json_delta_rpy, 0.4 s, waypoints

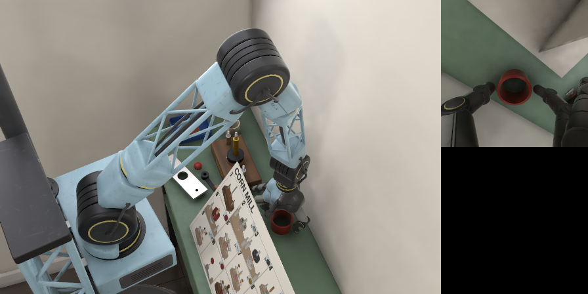R 546 -53 40, 1 0 -100, -39 92 0, 78, tips 0 -52 176, 30 125 157, 0 50 178, -30 124 157. Camera -52 -772 1482, 30 56 -77, 88 -48 -1

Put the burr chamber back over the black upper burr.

{"arm": {"position": {"x": 0.2, "y": -0.1, "z": 0.0}, "grip": 0.40, "thumb": {"thumb_x": 0.0, "thumb_y": 8.8, "thumb_z": 0.0}, "index": {"index_x": 0.0, "index_y": 0.2, "index_z": -0.1}, "middle": {"middle_x": 0.0, "middle_y": -9.1, "middle_z": 0.0}, "ring": {"ring_x": 0.0, "ring_y": 0.3, "ring_z": -0.2}}}
